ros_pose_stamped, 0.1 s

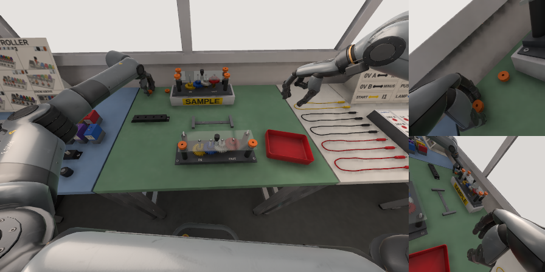R 523 -270 976, -1 -1 -100, 82 57 -1, 33, tips 17 22 123, 26 71 125, 6 72 124, -13 40 67. L 773 346 818, 0 -1 -100, -100 9 0, 33, tips 17 -22 123, 26 -72 125, 6 -71 125, -13 -40 67. Base. Camera 126 4 1251, 62 4 -78, 6 -100 0
right_pose: {position: {x: 0.5235, y: -0.2703, z: 0.9760}, orientation: {x: -0.465, y: -0.885, z: 0.004, w: 0.002}}
right_gripper: {position: 0.0327}
right_thumb: {thumb_x: 0.0170, thumb_y: 0.0222, thumb_z: 0.1233}
right_index: {index_x: 0.0257, index_y: 0.0712, index_z: 0.1246}
right_middle: {middle_x: 0.0056, middle_y: 0.0715, middle_z: 0.1245}
right_ring: {ring_x: -0.0131, ring_y: 0.0403, ring_z: 0.0667}
left_pose: {position: {x: 0.7733, y: 0.3456, z: 0.8178}, orientation: {x: 0.673, y: -0.740, z: 0.003, w: 0.005}}
left_gripper: {position: 0.0328}
left_thumb: {thumb_x: 0.0168, thumb_y: -0.0221, thumb_z: 0.1234}
left_index: {index_x: 0.0258, index_y: -0.0716, index_z: 0.1247}
left_middle: {middle_x: 0.0056, middle_y: -0.0713, middle_z: 0.1248}
left_ring: {ring_x: -0.0131, ring_y: -0.0402, ring_z: 0.0668}
base: {forward: 0.0000, left: 0.0000, turn_left: 0.000}

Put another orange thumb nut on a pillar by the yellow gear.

right_pose: {position: {x: 0.5234, y: -0.2702, z: 0.9761}, orientation: {x: -0.465, y: -0.885, z: 0.004, w: 0.002}}
right_gripper: {position: 0.0326}
right_thumb: {thumb_x: 0.0170, thumb_y: 0.0220, thumb_z: 0.1233}
right_index: {index_x: 0.0253, index_y: 0.0706, index_z: 0.1246}
right_middle: {middle_x: 0.0056, middle_y: 0.0709, middle_z: 0.1244}
right_ring: {ring_x: -0.0132, ring_y: 0.0406, ring_z: 0.0665}
left_pose: {position: {x: 0.7734, y: 0.3458, z: 0.8185}, orientation: {x: 0.673, y: -0.740, z: 0.003, w: 0.004}}
left_gripper: {position: 0.0276}
left_thumb: {thumb_x: 0.0169, thumb_y: -0.0256, thumb_z: 0.1234}
left_index: {index_x: 0.0258, index_y: -0.0676, index_z: 0.1247}
left_middle: {middle_x: 0.0056, middle_y: -0.0673, middle_z: 0.1248}
left_ring: {ring_x: -0.0133, ring_y: -0.0403, ring_z: 0.0660}
base: {forward: 0.0001, left: 0.0000, turn_left: 0.000}
